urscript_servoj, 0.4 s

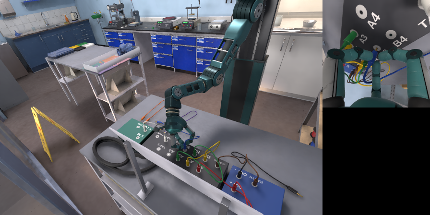R joints 17 34 67 36 -64 164, 632 -43 901, 7 41 -91, -99 -4 -10, 14, tips 0 -17 136, 12 7 136, -13 8 136. Torso joints 714. Base. Camera 1043 224 1503, -59 -54 -60, -59 79 -12
servoj([0.2938, 0.6013, 1.1652, 0.6217, -1.1226, 2.8628])
rq_move(231)
set_thumb([0.000, -0.017, 0.136])
set_index([0.012, 0.007, 0.136])
set_middle([-0.013, 0.008, 0.136])
set_torso([0.714])
set_base([0.000, 0.000, 0.0000])

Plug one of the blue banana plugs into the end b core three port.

servoj([0.2934, 0.6012, 1.1653, 0.6216, -1.1215, 2.8627])
rq_move(215)
set_thumb([0.000, -0.020, 0.136])
set_index([0.017, 0.010, 0.136])
set_middle([-0.017, 0.010, 0.137])
set_base([0.000, 0.000, 0.0001])
